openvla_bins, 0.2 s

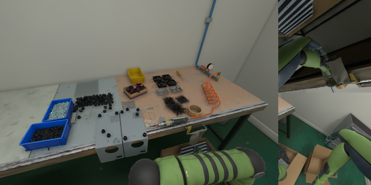R 556 202 290, 0 80 60, 96 -16 21, 118, tips 15 -28 141, 23 110 144, 6 110 144. L 398 383 837, -17 -97 18, -1 -18 -98, 37, tips 15 -15 147, 23 -67 144, 6 -67 143. Camera 1411, 0 -80 -60

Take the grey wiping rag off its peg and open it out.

128 128 128 128 128 128 255 128 128 128 128 128 128 128 128 128 128 136 140 138 123 145 81 128 128 128 128 128 128 128 128 128
